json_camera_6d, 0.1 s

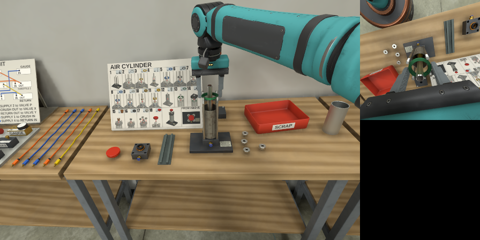R 100 -89 688, 9 83 56, -99 3 11, 56. Base. Camera 539, -9 -83 -56
{"arm": {"position": [0.100, -0.089, 0.688], "rotation": [-0.076, 0.563, -0.823, -0.993, 0.028, 0.111], "gripper": 0.056}, "base": [0.000, 0.000, 0.000]}

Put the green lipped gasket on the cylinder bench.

{"arm": {"position": [0.097, -0.113, 0.672], "rotation": [-0.076, 0.562, -0.824, -0.993, 0.028, 0.111], "gripper": 0.050}, "base": [0.000, 0.000, 0.000]}
